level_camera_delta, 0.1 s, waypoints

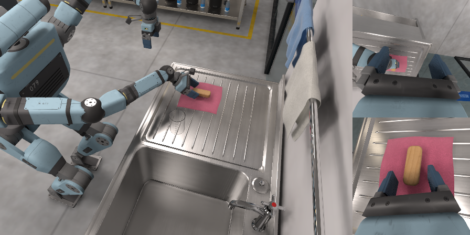R 99 898 942, 82 58 -5, -6 0 -100, 70. L -119 713 1100, 0 100 0, 29 0 96, 94. Camera 1831, 0 76 65, 100 0 0

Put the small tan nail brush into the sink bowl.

R506505499500502500500 L500500500
